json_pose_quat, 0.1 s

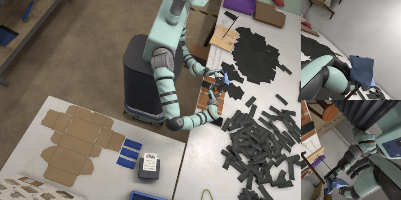R 438 -129 968, 59 81 0, -81 59 1, 29, tips 12 19 104, 17 60 105, 4 60 105. L 470 -40 951, 85 -51 -14, -52 -85 -3, 1, tips 13 -33 103, 18 -46 104, 4 -48 105. Base. Camera 89 -830 1992, -4 42 -91, 95 29 10
{"right": {"position": [0.438, -0.129, 0.968], "rotation": [0.629, -0.319, 0.631, 0.323], "gripper": 0.029, "thumb": [0.012, 0.019, 0.104], "index": [0.017, 0.060, 0.105], "middle": [0.004, 0.060, 0.105]}, "left": {"position": [0.470, -0.040, 0.951], "rotation": [0.164, 0.725, -0.214, 0.634], "gripper": 0.001, "thumb": [0.013, -0.033, 0.103], "index": [0.018, -0.046, 0.104], "middle": [0.004, -0.048, 0.105]}, "base": [0.000, 0.000, 0.000]}

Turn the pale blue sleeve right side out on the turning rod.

{"right": {"position": [0.445, -0.126, 0.992], "rotation": [0.629, -0.319, 0.630, 0.323], "gripper": 0.032, "thumb": [0.012, 0.017, 0.104], "index": [0.017, 0.062, 0.105], "middle": [0.004, 0.061, 0.105]}, "left": {"position": [0.470, -0.040, 0.952], "rotation": [0.164, 0.724, -0.214, 0.635], "gripper": 0.000, "index": [0.018, -0.045, 0.105]}}
